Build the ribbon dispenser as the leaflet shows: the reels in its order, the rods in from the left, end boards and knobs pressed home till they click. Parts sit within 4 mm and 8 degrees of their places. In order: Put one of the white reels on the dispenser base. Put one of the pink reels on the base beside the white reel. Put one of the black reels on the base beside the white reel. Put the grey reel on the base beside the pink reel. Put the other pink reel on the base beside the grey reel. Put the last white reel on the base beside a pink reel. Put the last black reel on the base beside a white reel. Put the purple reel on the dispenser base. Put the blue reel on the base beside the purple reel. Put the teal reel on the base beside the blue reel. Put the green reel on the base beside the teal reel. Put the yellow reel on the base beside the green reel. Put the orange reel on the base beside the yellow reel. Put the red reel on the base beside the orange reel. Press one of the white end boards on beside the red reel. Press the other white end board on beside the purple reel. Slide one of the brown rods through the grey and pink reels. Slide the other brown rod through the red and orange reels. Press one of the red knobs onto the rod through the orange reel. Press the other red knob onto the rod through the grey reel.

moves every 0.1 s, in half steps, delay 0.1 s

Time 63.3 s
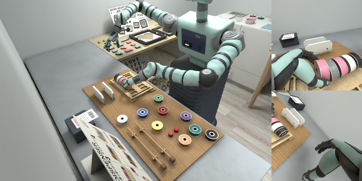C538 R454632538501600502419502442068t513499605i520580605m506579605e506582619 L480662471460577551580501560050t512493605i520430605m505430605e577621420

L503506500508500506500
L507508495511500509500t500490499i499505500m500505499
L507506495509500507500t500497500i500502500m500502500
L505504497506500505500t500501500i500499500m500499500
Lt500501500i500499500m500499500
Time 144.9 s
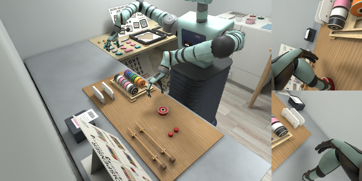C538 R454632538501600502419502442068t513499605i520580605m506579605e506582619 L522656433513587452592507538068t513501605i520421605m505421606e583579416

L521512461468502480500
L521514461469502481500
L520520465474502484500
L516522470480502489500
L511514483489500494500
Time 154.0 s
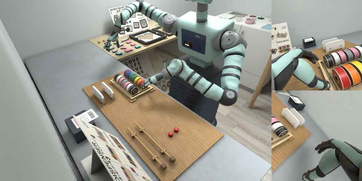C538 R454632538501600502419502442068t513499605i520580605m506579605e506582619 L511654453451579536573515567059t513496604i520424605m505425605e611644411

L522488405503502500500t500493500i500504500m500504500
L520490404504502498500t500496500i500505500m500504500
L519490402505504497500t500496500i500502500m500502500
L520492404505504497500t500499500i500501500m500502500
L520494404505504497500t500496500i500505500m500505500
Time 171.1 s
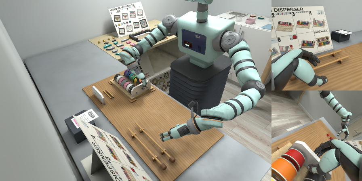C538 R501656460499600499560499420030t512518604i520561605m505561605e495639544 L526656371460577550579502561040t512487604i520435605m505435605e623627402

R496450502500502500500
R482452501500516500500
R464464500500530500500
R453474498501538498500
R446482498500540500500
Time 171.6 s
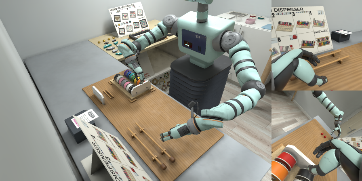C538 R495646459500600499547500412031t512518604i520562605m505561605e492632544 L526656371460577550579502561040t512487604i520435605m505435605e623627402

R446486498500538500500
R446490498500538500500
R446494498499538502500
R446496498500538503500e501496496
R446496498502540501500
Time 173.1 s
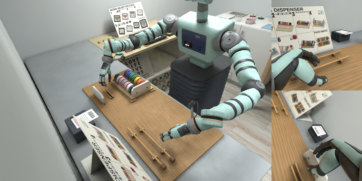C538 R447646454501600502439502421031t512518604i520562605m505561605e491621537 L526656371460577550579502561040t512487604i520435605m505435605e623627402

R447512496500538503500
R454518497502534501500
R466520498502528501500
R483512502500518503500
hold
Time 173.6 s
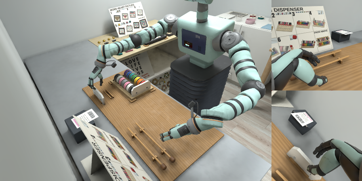C538 R436651452502600503420503440031t512518604i520562605m505561605e494616529 L526657371460577550579502561040t512487604i520435605m505435605e623627402

R502498504499500502500
hold
hold
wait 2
R503496505
R505496507
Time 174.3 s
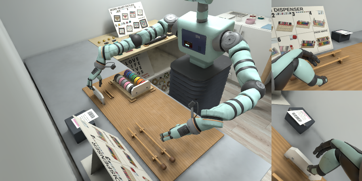C538 R435651452501600502419502441031t512518604i520562605m505561605e494616529 L526656371460577550579502561040t512487604i520435605m505435605e623627402

hold
hold
hold
R500516503t500502500m500499500
R498534503500502500500t501506499i500498500m500497499
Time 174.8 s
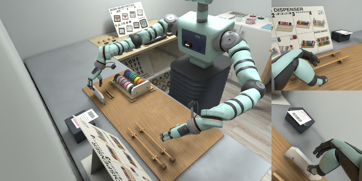C538 R435654452501600502419502441030t512518604i520562605m505561605e494617529 L526656371460577550579502561040t512487604i520435605m505435605e623627402

R499538504t500504500i500496500m500496500
R502530504t500504500m500496500
R503520505t500502501i500496501m500496501
R503512505t500502500i500496500m500496500
R503506505t500503500i500495500m500496500
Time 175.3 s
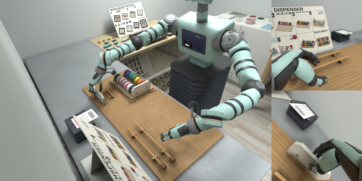C538 R435661452501600502419502442020t513523604i520556606m505555605e495620528 L526656371460577550579502561040t512487604i520435605m505435605e623627402

Ri500498499m500498499
Rt500507499i500497499m500497499
Rt500502500i500496500m500497500
Rt500503501m500496501
Rt500502501
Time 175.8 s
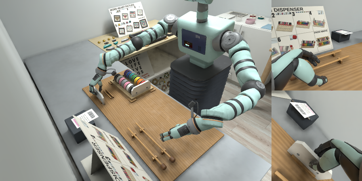C538 R435661452501600502419502442011t513527604i520551605m505551605e495620528 L526656371460577550579502561040t512487604i520435605m505435605e623627402

Rt500503500i500496500m500495500
Rt500505500i500495500m500495500
Rt500501500m500499500
Rt500503499i500499500m500498499
Rt501508497i499498499m500496498
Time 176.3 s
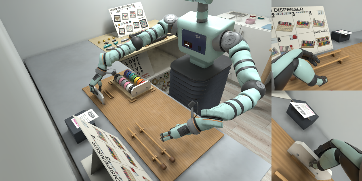C538 R435661452501600502419502442007t513528605i520548606m505548606e495620528 L526656371460577550579502561040t512487604i520435605m505435605e623627402

Rt501514495i499496498m500494497
Rt501515494i499494497m500493496
Rt501514495
R503494505m499492496
R503488505
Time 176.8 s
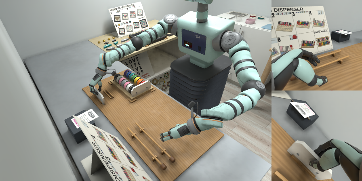C538 R435661452501600502419502442005t513530604i520548605m506548605e495620528 L526656371460577550579502561040t512487604i520435605m505435605e623627402

R505478504
R505462504
R503448505500498500500
R506440512497488500500
R508440519496478502500
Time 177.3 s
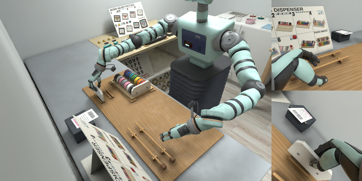C538 R435651453500600501421501439005t513530604i520548605m505548605e494617530 L526656371460577550579502561040t512487604i520435605m505435605e623627402

R511448534495470503500
R518454545495464503500
R522462553495462503500
R522470556493462502500
R524476557493460502500
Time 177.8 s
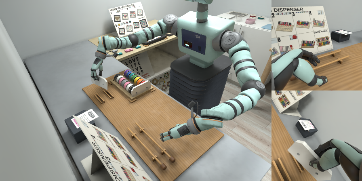C538 R441639465496600495448494415005t513530604i520548605m505548605e487622547 L526656371460577550579502561040t512487604i520435605m505435605e623627402

R522482559495460503500
R522486559493462502500
R524488560494462501500
R526492561496460502500
R526494561495460503500
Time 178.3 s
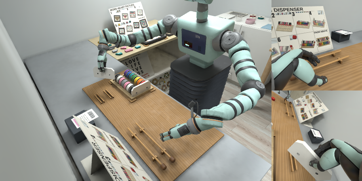C538 R447637481495599488482488402005t513530604i520548605m505548605e486628563 L526656371460577550579502561040t512487604i520435605m505435605e623627402

R526496561493462502500
R527500560493462502500
R528504558493460502500
R526506557496460502500
R526510557496462502500
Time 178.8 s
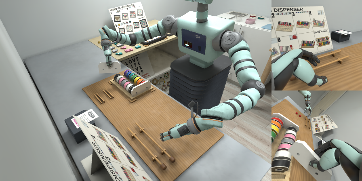C538 R454638496497598481518482403005t513530604i520548605m505548605e487632576 L526656371460577550579502561040t512487604i520435605m505435605e623627402

R529512556495462503500
R529518554493460502500
R529524551493460502500
R528532542495462503500
R528538532496464502500
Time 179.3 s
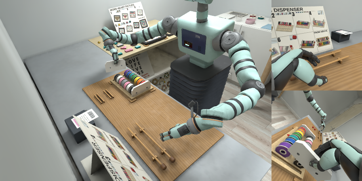C538 R462645509501597475551478417005t513530604i520548605m505548605e491636585 L526656371460577550579502561040t512487604i520435605m505435605e623627402

R523538519497474500500
R518536506500486500500
R510520500500494500500
hold
hold
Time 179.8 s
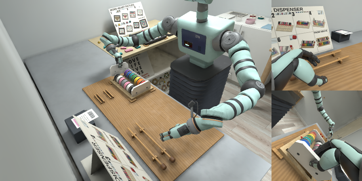C538 R465651510503597474559477423005t513530604i520548605m505548605e493640586 L526656371460577550579502561040t512487604i520435605m505435605e623627402

hold
Ri498493498m500493497
hold
R501496498
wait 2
R502498501
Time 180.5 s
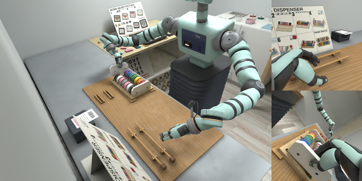C538 R465651510504597474559477423005t513530604i519548605m505548605e492640585 L526656371460577550579502561040t512487604i520435605m505435605e623627402

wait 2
R503500500497498500500
R505504497496496499500
R508506496496496499500
R508504496496496499500
R505504497
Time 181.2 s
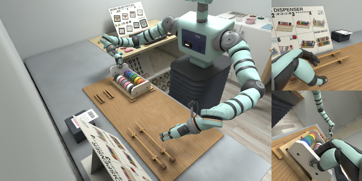C538 R466653509505596472561475425005t513530604i519548605m505548605e493641585 L526656371460577550579502561040t512487604i520435605m505435605e623627402

R504504498498498499500
R503502500
R502502501
R502500504
R502498507503502502500
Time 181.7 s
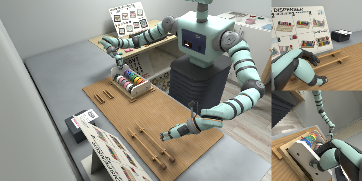C538 R466655508506596471562474426005t513530604i519548605m505548605e494642584 L526656371460577550579502561040t512487604i520435605m505435605e623627402

R503498505509502507500
R508498499516502512500
R512500494518502512500
R511500493517502511500
R509502495517502508500
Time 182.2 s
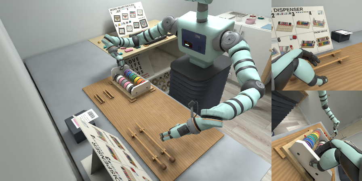C538 R467655508497598483562488423005t513530604i519548605m505547605e492640584 L526656371460577550579502561040t512487604i520435605m505435605e623627402

R505504494514502501500
R501504493514502496500
R498504493512500494500
R498504496508500493500
R498506496505500494500
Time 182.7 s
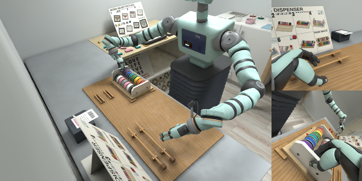C538 R467658506499600496561497421005t513530604i519548605m505547605e490636580 L526656371460577550579502561040t512487604i520435605m505435605e623627402

R500506497
R501504498
R503506500
R502506501
R502506501
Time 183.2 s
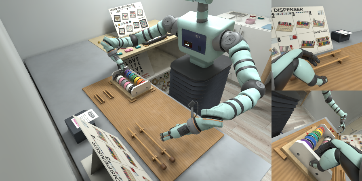C538 R467659505501600497561497421005t513530604i519548605m505547605e490636579 L526656371460577550579502561040t512487604i520435605m505435605e623627402

hold
R502498501
hold
hold
hold
hold
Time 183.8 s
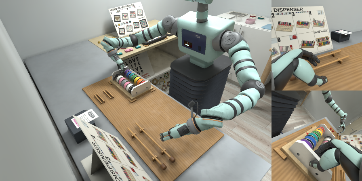C538 R467659505501600497561497421005t513530604i519548605m505547605e490636579 L526656371460577550579502561040t512487604i520435605m505435605e623627402

hold
R502496501
hold
R502496501
Rt500514496m500494498
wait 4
R502498501t500507498i500497499m499497499
R502500501t500501500i500499500m500499500
Rt500499500i500501500m500501500
Rt500498500i500502500m500502500
R502500501t500498500i500502500m500503500
Rt500498500i500503500m500503500
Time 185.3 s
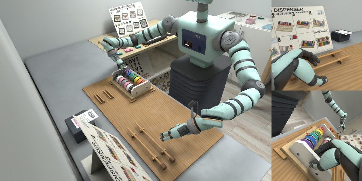C538 R467659505501600497561497421010t513527605i520550606m506549606e490636579 L526656371460577550579502561040t512487604i520435605m505435605e623627402

Rt500493500i500508500m500509500
Rt500494499m500508499
Rm500506499
hold
hold
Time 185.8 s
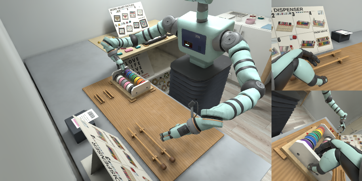C538 R467659505501600497561497421024t513521604i520558606m506558605e490636579 L526656371460577550579502561040t512487604i520435605m505435605e623627402

R502496501t500498500i500502500m500502500
R502486501t500496500i500504500m500504500
R503476502
R503460502
R500448503
R502442501
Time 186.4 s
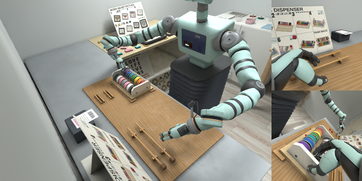C538 R467653505501600497561497421031t513517604i520561606m506562605e488632579 L526656371460577550579502561040t512487604i520435605m505435605e623627402

R502444501
R502456501
R502472501
R503486502
hold
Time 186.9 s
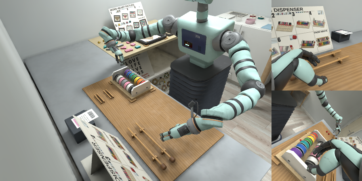C538 R467642505501600497561497421032t513517604i520562606m506562605e486626579 L526656371460577550579502561040t512487604i520435605m505435605e623627402

hold
hold
B502504500
B506515500
B512529500
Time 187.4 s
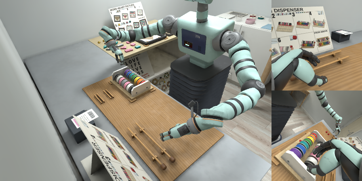C538 R468642504501600496561497421032t513517604i520562606m506562605e486626576 L526655370460577549579502561040t512487604i520435605m505435605e624627399

B517540501
B519545501
B518544501
B515535501
B509521501
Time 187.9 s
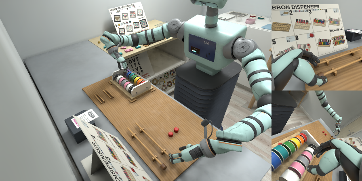C538 R474642477500600498562498421032t513517604i520562606m506562605e492626553 L533658343460576550579501561040t512487604i520435605m505435605e630627376

R496498517
hold
hold
hold
hold
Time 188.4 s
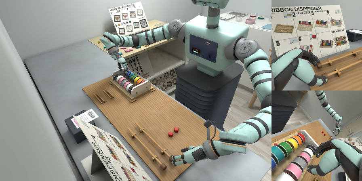C538 R474642478501600497562497421032t513517604i520562606m506562605e492626551 L533656344460577550579502561040t512487604i520435605m505435605e630627374

hold
hold
hold
hold
hold
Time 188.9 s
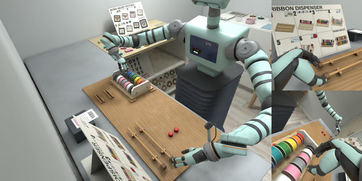C538 R474642477501600497562497421032t513517604i520562606m506562605e492626551 L533656343460577550579502561040t512487604i520435605m505435605e630627374

L491530511500502500500t500499500i500501500m500501500
L481560521t500498500i500502500m500502500
L481554521500502500500t500496500
L489532514t500498500i500502500
L494518511t500495500i500505500m500505500
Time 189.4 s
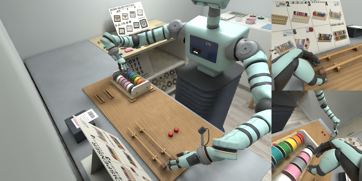C538 R474642477501600497562497421032t513517604i520562606m506562605e492626551 L529668347461577551580501560035t513484604i520437605m505436605e627633376

L499510507t500497500i500502500m500502500
Lt501491498i500505499m500504499
L500498503t500501500i500501500m500500501
Lt500496499i500503499m500503499
Lt499501501i500501501m500501501
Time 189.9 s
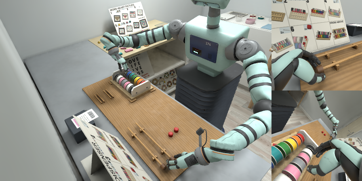C538 R474642477501600497562497421032t513517604i520562606m506562605e492626551 L529669347461577550580501560025t513479604i520442605m505441605e626634377

Lt500495500i500504500m500505500
Lt500497501
Lt500496500i500506500m500505500
Lt500497500m500505500
Lt500500499i500501500m500503500
Lt500493498i500502499m500502499
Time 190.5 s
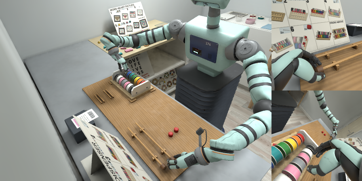C538 R474642477501600497562497421032t513517604i520562606m506562605e492626551 L529669347461577550580501560019t513477605i520446606m505446606e626634377

Lt501486496i499504498m500504497
Lt502482495i499507498m500506497
Lt501484495i499507498
R503496500500502500500 L503494502502500501500m499508497
R509492489503510500500 L503488500509500507500i499508498
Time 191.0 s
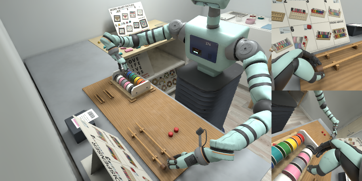C538 R474642477501600497561497421032t513517604i520562606m506562605e492626551 L529669347461577551580501560016t513474604i520445605m506446605e627634377

R517488478506522499500 L503478500517500514500
R520490472508530499500 L503466500525500517500
R521494471508534499500 L506456502526500518500
R522498469508536499500 L505452522517500514500
R521498471508538499500 L507456546506500505500
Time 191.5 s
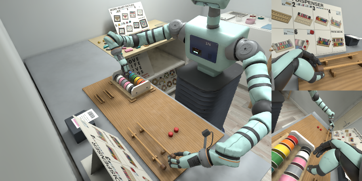C538 R478641470502600504540503409032t513517604i520562606m506562605e492624550 L529661348452560563580501560015t512474604i520446605m505446605e628635377

R520498472508538499500 L510466562502500497500
R520502472510538498500 L511480573504500495500
R519504469510536498500 L510488577506500492500
R518504468508536499500 L507492577507500488500
R518502468510538500500e498494470 L507496577510498485500
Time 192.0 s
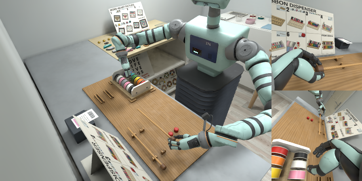C538 R484642461506599512506512401032t513517604i520562606m506562605e491622545 L531655366454560565579495561015t512474604i520446605m505446605e639632376

R518502471510538500500 L508498576510498485500
R521504471508536499500 L508502576510500485500
R521504471508536499500 L507506575510500485500
R519504469508538499500 L507510572507500488500
R519506469508538499500 L505512571505500491500
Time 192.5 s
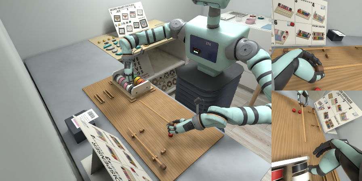C538 R489644451514597519468522408032t513517604i520562606m506562605e490618537 L533657388461560570576478561015t512474604i520446605m505446605e642626374

R520506472510536498500 L503512557
R520508472510536498500 L502512540501502498500
R518508474510538500500 L501508521
R518508474510538500500 L501500508t502486496i499508497
R518510474508536499500
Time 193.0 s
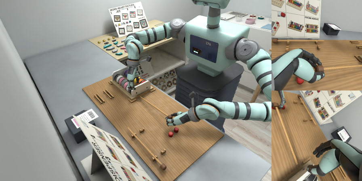C538 R494647444521595522441531425032t513517604i520562606m506562605e490612525 L534660397463560571576475560015t513474604i520446605m505446605e642628375

R517514473508536499500
R515518478507528501500
R512520484506518499500
R508512493501510498500
hold
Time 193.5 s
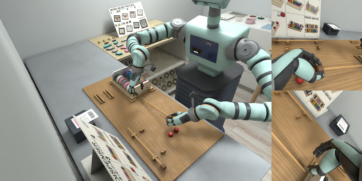C538 R497652437528593522424536445032t513517604i520562606m506562605e493610516 L534660397463560571576475560015t513474604i520447605m505446605e642628375

R500498503499500502500
R500496503
L500498503502498501500
L503506502506498505500
R502502504i500499500 L506514502512496507500
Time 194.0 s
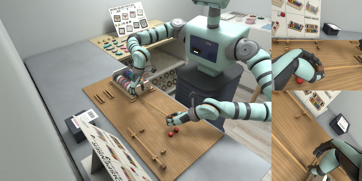C538 R497652437528593522424536445032t513517604i520562606m506562605e493610516 L534661397462558572576475560015t513474604i520447605m505446605e642629375

R509530508t500501500m500499500e503532503 L506516502515496510500
R516558512t500502500i500498500m500497500 L504514501514496511500e511524509
R517564517t500504500m499498500 L502508501509496507500
R517556517t500501500i500497500
R516540512t500504500i500494500m500495500
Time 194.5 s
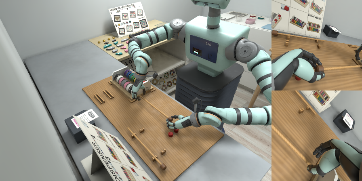C538 R500664440528593522424535445028t513520604i520560606m505560605e493620519 L534664397456548576576474560015t513474604i520447605m505446605e645633377

R511526509
R505512507t500504500i500495500m500495500
Rt500503500m500496500
R500498503t500503500
Ri500498500
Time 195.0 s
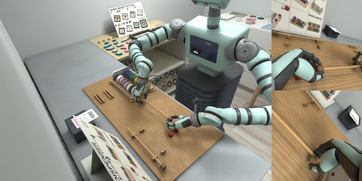C538 R502669441528593522424535445016t513524604i520553606m505553605e494622520 L534664397456548576576474560015t513474604i520447605m505446605e645633377

Rt500506499i500495499m500497499
Rt500503500i500495500m500495500
Rt500503500
Rt500502500
Rt500501500m500499500
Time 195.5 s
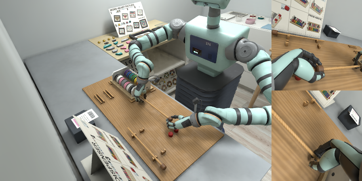C538 R502669441528593522424536445007t513529604i520548606m505548605e494622520 L534664397456548576576474560015t513474604i520447605m505446605e645633377

Rt500506499i500497499m500497499
Rt500500501i500500499m500499500
R500496503t500503499i500498499m500498499
R499490504t500499501i500502501m500501501 L500496503496500499500
R495484509 L500496503494500498500
R493480512 L501496506495500496500
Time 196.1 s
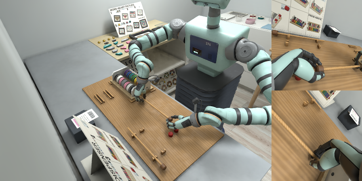C538 R502668442528593522424536445004t513531604i520548606m505547605e493621521 L534664397456550575575475561015t513474604i520447605m505446605e645632376

R492480514m500501500 L499494507495500496500
R495486509 L493496512
L489498517
hold
L499496504
